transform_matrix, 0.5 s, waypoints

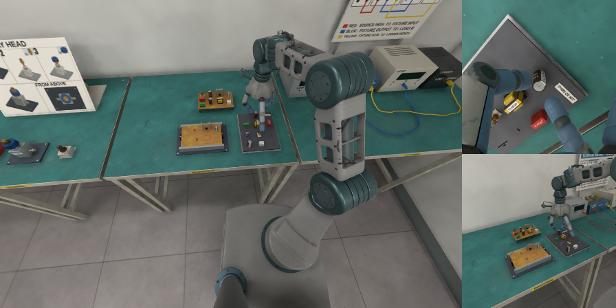R 587 94 63, 0 0 -100, 16 -99 0, 27, tips 0 -23 157, 124 0 138, 0 23 157, -124 0 138. Camera 7 168 645, 50 4 -86, 7 -100 0
matrix: 0.987 0.163 -0.004 0.587 0.163 -0.987 -0.002 0.094 -0.004 0.001 -1.000 0.063; gripper: 0.027; thumb: 0.000 -0.023 0.157; index: 0.124 0.000 0.138; middle: 0.000 0.023 0.157; ring: -0.124 0.000 0.138

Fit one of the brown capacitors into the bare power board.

matrix: 0.987 0.163 0.006 0.588 0.163 -0.987 -0.001 0.094 0.006 0.002 -1.000 0.037; ring: -0.123 0.000 0.138
